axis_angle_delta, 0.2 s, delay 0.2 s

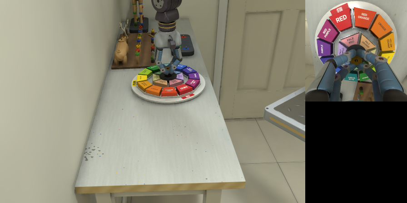R 808 105 68, 0 0 -100, 39 92 0, 0, tips 19 -6 145, 18 7 145, -18 7 145, -18 -6 146. Base. Camera 14 685 550, 71 -45 -54, -56 -83 -5

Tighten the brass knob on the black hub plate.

position: 0.0 0.0 0.1; rotation: 0.00 0.00 -1.00 49.6; thumb: -0.1 0.5 -0.3; index: 0.0 -0.9 -0.5; middle: 0.0 -1.1 -0.5; ring: 0.0 1.0 -0.6
